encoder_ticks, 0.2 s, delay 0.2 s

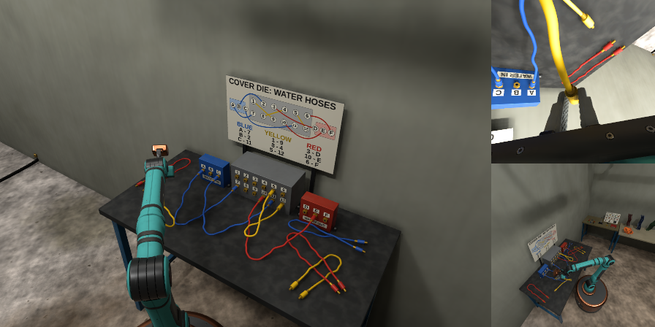R joints -22 -22 117 -4 39 6, 554 189 196, 69 23 -69, -31 95 0, 17. Base. Camera -718 -495 1220, 80 19 -57, 22 -97 0
1796,1793,3376,1998,2495,2119,17,0,0,2048

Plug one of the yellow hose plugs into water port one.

1846,1728,3307,2000,2510,2104,0,0,0,2048
